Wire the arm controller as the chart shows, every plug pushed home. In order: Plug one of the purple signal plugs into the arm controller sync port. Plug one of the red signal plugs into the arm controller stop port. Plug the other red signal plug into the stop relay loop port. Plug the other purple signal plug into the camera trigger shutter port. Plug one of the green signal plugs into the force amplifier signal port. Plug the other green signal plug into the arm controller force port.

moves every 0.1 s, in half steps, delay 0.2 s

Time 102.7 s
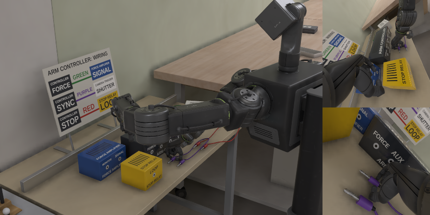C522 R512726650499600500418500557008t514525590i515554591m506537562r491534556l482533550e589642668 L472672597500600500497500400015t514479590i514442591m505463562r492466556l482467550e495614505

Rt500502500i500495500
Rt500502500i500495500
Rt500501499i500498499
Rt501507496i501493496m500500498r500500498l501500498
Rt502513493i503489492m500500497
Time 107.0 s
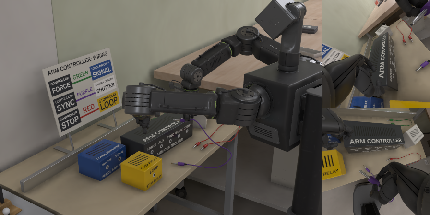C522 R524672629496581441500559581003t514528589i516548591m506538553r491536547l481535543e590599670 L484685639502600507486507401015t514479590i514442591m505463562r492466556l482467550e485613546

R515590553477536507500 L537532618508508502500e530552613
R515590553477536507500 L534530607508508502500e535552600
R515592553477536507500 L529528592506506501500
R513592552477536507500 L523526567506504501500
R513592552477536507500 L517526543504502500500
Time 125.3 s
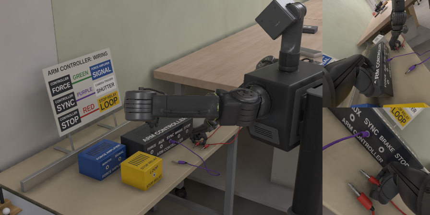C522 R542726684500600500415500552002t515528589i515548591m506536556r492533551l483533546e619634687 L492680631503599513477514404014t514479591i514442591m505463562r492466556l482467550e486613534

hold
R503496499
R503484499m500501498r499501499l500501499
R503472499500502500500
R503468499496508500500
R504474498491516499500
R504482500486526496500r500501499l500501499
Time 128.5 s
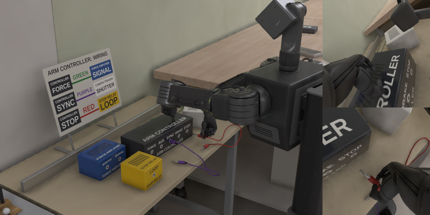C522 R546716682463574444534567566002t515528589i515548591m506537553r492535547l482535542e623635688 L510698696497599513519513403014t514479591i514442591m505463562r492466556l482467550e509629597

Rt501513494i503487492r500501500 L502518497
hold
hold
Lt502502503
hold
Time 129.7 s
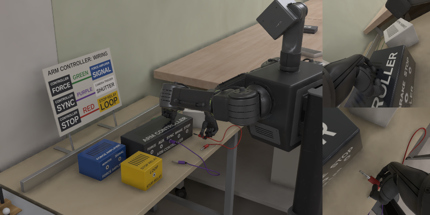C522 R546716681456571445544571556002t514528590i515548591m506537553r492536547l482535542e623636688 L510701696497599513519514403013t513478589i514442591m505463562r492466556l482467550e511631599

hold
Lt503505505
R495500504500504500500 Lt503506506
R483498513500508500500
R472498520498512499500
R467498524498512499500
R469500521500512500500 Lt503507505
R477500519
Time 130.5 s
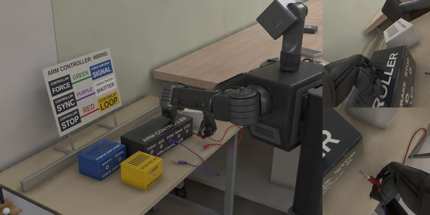C522 R544716683454571446546571554002t514528590i515548591m506537553r492536547l482535542e621636687 L510700696497599513519514403013t514478590i514442591m505463562r492466556l482467550e511631599

R482500515 Lt503507505
R486500512
R488500509
Lt503508505
hold
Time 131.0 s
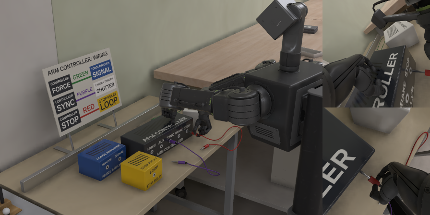C522 R538716688451571448549571551002t514528590i515548591m506537553r492536547l482535542e616638686 L510700696497599513519513403014t514478590i514442591m505463562r492466556l482467550e511631599

hold
R494500506
R488500509
R484500511
R484500511 Lt504509504
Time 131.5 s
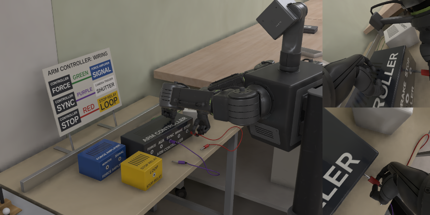C522 R537716689451571449549571551002t514528590i515548591m506537553r492536547l482535542e615638685 L510700696497599513519513403014t514479591i514442591m505463562r492466556l482467550e511631599

hold
R491500507
L501518498
hold
Lt503509504
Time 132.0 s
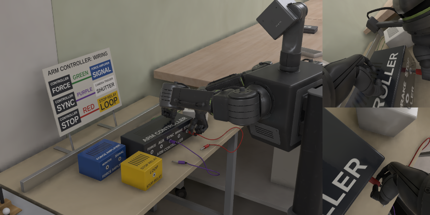C522 R535716690451571449549571551002t513528589i515548591m506537553r492536547l482535542e612639684 L510700696497599513519514403014t514479590i514442591m505463562r492466556l482467550e511631599

hold
Rt502507497i502492496
Rt500501500i500499500 Lt504509503
Rt500499500i500501500
Rt500499500i499501500
Rt501498499i500502499 Lt503508503
Rt501497500 Lt503507503
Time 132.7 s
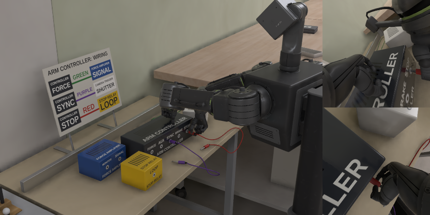C522 R534716691451571449549571551004t512527590i515550592m506537553r492536547l482535542e612639684 L510700696497599513519513403015t514480589i514442591m505463562r492466556l482467550e511631599

Ri500502499
Lt503506503
R505498496502498501500t501501500i499503500m500499504r500500503l500499503 Lt503506502
R512498491503496502500i499502501m500499506r500499503 Lt502505502
R520498486505494503500t501501501m500499507r500498506l501498505 Lt502505501
R522498483504494505500t501500501i500501501m499500505r500499503l500499502e523488512
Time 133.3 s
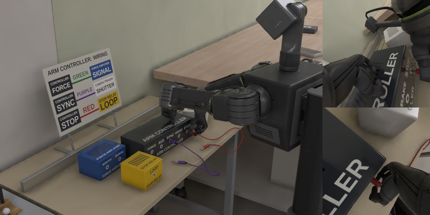C522 R534716691451571449548571552009t513524590i515553591m506537553r492536548l482535543e612639684 L510701696497599513519513403015t514480589i514442591m505463562r492466556l482467550e511631599

R518498485502494504500m499500504r500500503
R511500490r500500502l500500501 Lt503506501
Rr500499502
R501500498r500500502 Lt503507501
Rt500505500i500495500l500500503 Lt504507501
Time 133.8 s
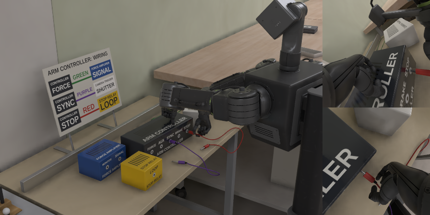C522 R538716688451571449544570555008t514524591i515555592m505536562r492534553l482533547e617636686 L510701696497599513519513403015t514480588i514442591m505463562r492466556l482467550e511631599

Rr500500501 Lt504508502
Ri500495500
Ri500496500
Lt505508501
Rt500502500
Rt501500499i501497499
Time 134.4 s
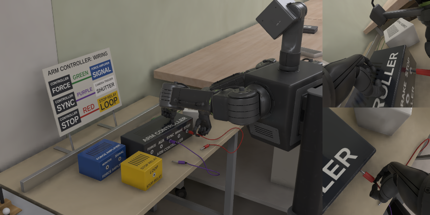C522 R538716688452571449544571555001t514529591i515549592m505536562r492534555l482533550e617636686 L510701696497599513519513403015t514480588i514442591m505463562r492466556l482467550e511631599

Rt501504497i501493496m500501499r500500499l501500498 Lt506508501
Rt500503500i500495500m500501501r499500500l501500500
R500500500t500504500i500500501r500500501
Rt501503499i501497498m500500501r500500501 Lt506508502
Rt502512493i503488492m500500498r500500498l500500498 Lt505508502
Rt503518488i504481486
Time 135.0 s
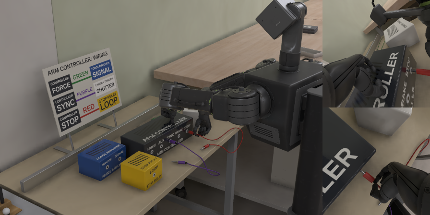C522 R538716688452571449544570555000t514531591i515547593m505537562r492534556l482533550e617636686 L510701696497599513519513403015t515480588i514442591m505463562r492466556l482467550e511631599

Rt503520487i504481485m500500497 Lt504508501
Ri505482486m500500497r500500498l501500498
R496498502t504519488i504482487r500500498
R495498504m500500497r500500498l501500498
R491498507r500500498l500500498 Lt503508501
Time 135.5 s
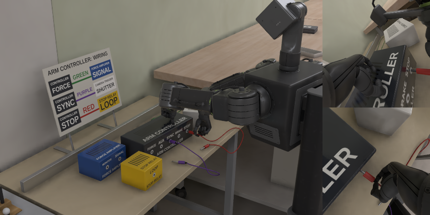C522 R538716688452571449544570555000t514533589i516545591m505537558r492534553l482533548e617636686 L510701696497599513519513403015t514480588i514442591m505463562r492466556l482467550e511631599

R488498509m500500497r500500498 L502516497501498498500
R487498511r500500498l500500498
R486498512m500500498r500500498
R483498513i504481486m500501498r500501498l500501498
R482498515
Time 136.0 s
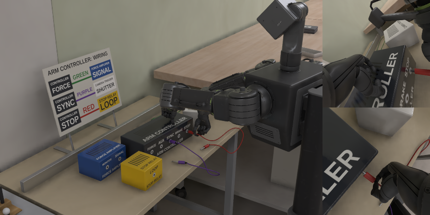C522 R537716688452571448545570555000t514532590i516545591m505537555r492533550l482533545e616637686 L510701696497599513519513403015t513479588i514442591m505463562r492466556l482467550e511631599

R481498516
R482498519t507518489r500501499l500501499
R478496522
R483498518i505481484 Lt504509502
R487496518
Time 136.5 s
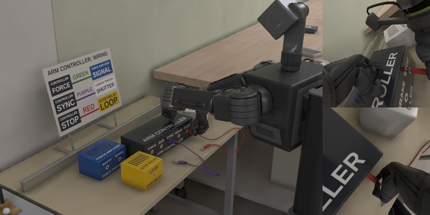C522 R535716690452571448545570555000t511535588i516544592m505538553r492535548l482535543e613638684 L510701696497599513519514403014t514479588i514442591m505463562r492466556l482467550e511632599

R495494513t506518488i504483486r499501499
R501492510
R505494508
R508494502t506518487i504483484r500501500
R511494502t506519487
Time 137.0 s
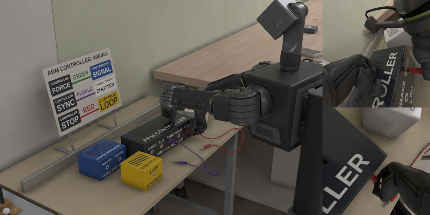C522 R534716690452571449545570555000t512536589i516541591m505538553r491536547l482535543e612638684 L510701696497599513519513403014t515479589i514442591m505463562r492466556l482467550e511631599

Ri504483484
hold
Rt508517488
Rt508515489i503486487
Rt508515490
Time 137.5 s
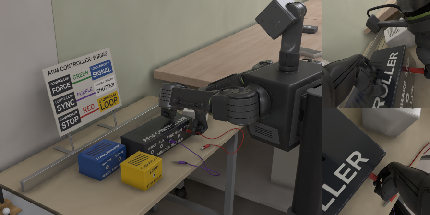C522 R534716689452571448544570555000t510541587i517536589m505538553r491536547l482535543e613638685 L510701696497599513520513403015t516480589i514442591m505463562r492466556l482467550e511631599

hold
hold
hold
hold
hold
hold
L504516498
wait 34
Rt508514489
hold
hold
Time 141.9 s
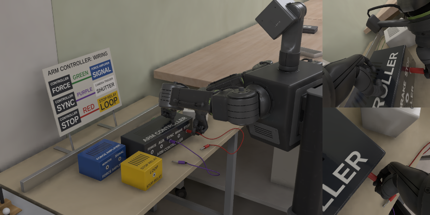C522 R535716689452571448544571555000t510544587i517535589m505538553r491536547l482535543e614638685 L510701696497599513519513403015t515480589i514442591m505463562r492466556l482467550e511631599

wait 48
R503500499500500500500
hold
R502498501
Lt503508501
R501500498t508513490
hold
hold
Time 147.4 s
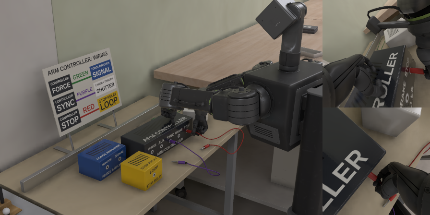C522 R535717689452571448544571555000t510544587i517534588m505538553r491536547l482535543e613638684 L510701696497599513519513403016t515480589i514442591m505463562r492466556l482467550e511631599

R502498501i503489489
hold
Rt507509493i502492492m500500501r500500501l500500501
Rt504497500i499505500m500500503r500499504l501498502
Rt504482503i498519504m500499507r500498506l501497504
Rt503478504i497522504m500499508r500498506l500499504
Rt502480503i497525503m500500507r500499504l500500503
Rt504487502m500500506l500500502
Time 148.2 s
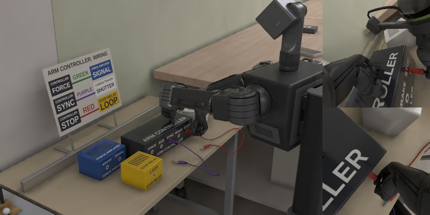C522 R534717689452571448544571555000t509538587i517540588m505537557r491535552l482533546e613638684 L510701696497599513519513403016t515480589i514442591m505463562r492466556l482467550e511631599

Rt502496500i499505500m500501505r500500502
Ri500498500l500500501
R508490507l500500501 L502504497
R518474517502498501500l501500501 L500488496
R525464524506494501500m500500499l501500501 L498466487
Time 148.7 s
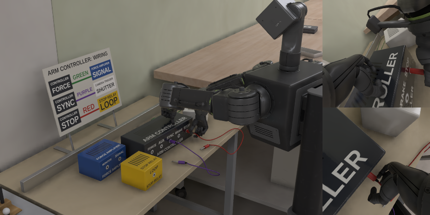C522 R535717689452571448544570555015t514521590i514559591m505537564r492534555l482533548e613638684 L510701696497599513519513403016t514480589i514442591m505463562r492466556l482467550e511631599

R529464522512484500500m500500498 L497448475
R528470519514476499500l500500501 L490444447t498495500
R525474520519470500500 L481456419t497493500
R524478519522466499500 L473470397t497493500e433468413
R524478522523464500500 L470476387e436472404
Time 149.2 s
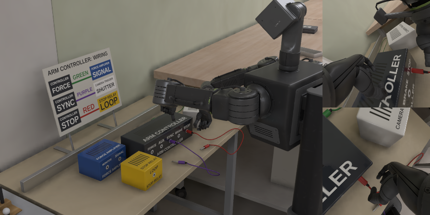C522 R541710694457574449538566564014t514521590i514558591m505537563r492534556l482533550e619634687 L509693691497599514520514403020t516485590i514442591m505463562r492466556l482467550e505626594

R524480522522464499500 L472476383e444472399
R526478523522464499500 L473476381e450474396
R525478520522464499500 L472476383e459478394
R527480521524464498500 L472480383
R524478522523464500500 L472476383
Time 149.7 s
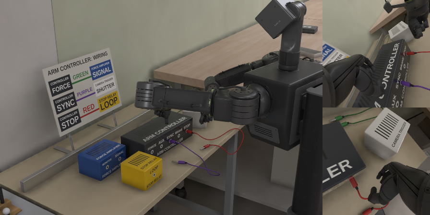C522 R546706700472583452517553583014t514521590i514558591m505537563r492534556l482533550e624629689 L502687666497599514520515403015t514480590i514442591m505463562r492466556l482467550e491619572

R524480522523464500500e513492505 L472478383e485476389
R525478520522464499500e523478504 L473478389e494476394
R527480521522464499500 L476482400e499478404
R527478521523464500500 L482486417
R526480523523464500500 L486488438
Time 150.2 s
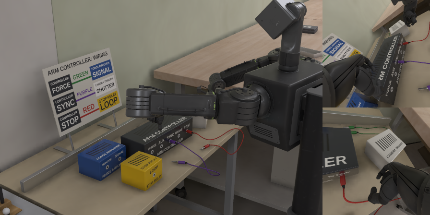C522 R552702705485591462492537592014t514521590i514558591m505537563r492534556l482533550e631625691 L495682641497599514520515403015t514480590i514442591m505463562r492466556l482467550e485615546

R529480522523466500500 L490492462
R527480521522466499500 L497496482
R527480521522464499500
R527480521522464499500
R527480521522464499500
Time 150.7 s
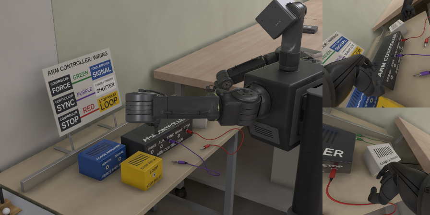C522 R558697711494597476467521592014t514521590i514558591m505537563r492534556l482533550e638621692 L492680631497599514520514403015t514480590i514442591m505463562r492466556l482467550e486613533

R527478521523464500500
R525480520521466501500
R525482517519468500500
R520486514516474500500
R517490510513482501500
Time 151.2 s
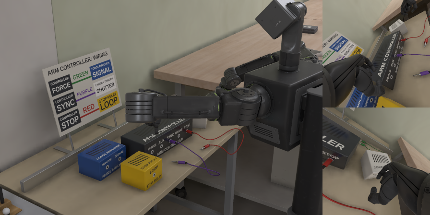C522 R564693716499600492442506581014t514521590i514558591m505537563r492534556l482533550e647619691 L492680631497599513520514403015t514480590i514442591m505463562r492466556l482467550e486613533

R510494506507488500500
R506496501
hold
hold
R501498498
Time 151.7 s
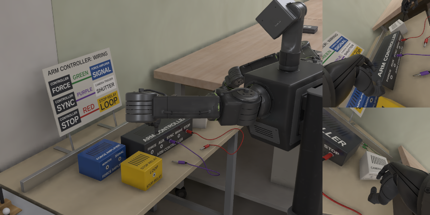C522 R567691719500600499433500574014t514521590i514558591m505537563r492534556l482533550e652618690 L492680631497599513520514403015t514480590i514442591m505463562r492466556l482467550e486613533

hold
hold
R502498497 L499500497
L498500496
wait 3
B499501500
B495508500
